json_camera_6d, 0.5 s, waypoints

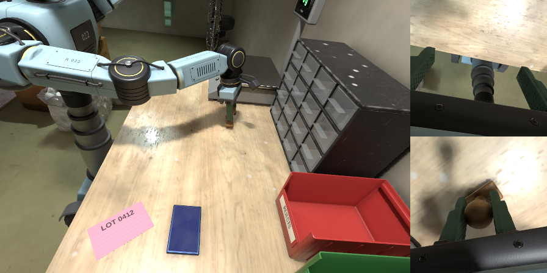R 98 -81 743, 10 77 63, -37 61 -70, 30. L -126 -439 745, -10 73 67, -3 67 -74, 110. Camera 484, 9 -73 -68
{"right": {"position": [0.098, -0.081, 0.743], "rotation": [0.924, 0.162, -0.347, -0.370, 0.613, -0.698], "gripper": 0.030}, "left": {"position": [-0.126, -0.439, 0.745], "rotation": [0.994, 0.097, 0.049, -0.030, 0.675, -0.737], "gripper": 0.110}}

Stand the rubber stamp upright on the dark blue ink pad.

{"right": {"position": [0.081, -0.079, 0.657], "rotation": [0.917, 0.169, -0.360, -0.385, 0.608, -0.695], "gripper": 0.020}, "left": {"position": [-0.126, -0.439, 0.745], "rotation": [0.994, 0.097, 0.048, -0.030, 0.675, -0.737], "gripper": 0.110}}
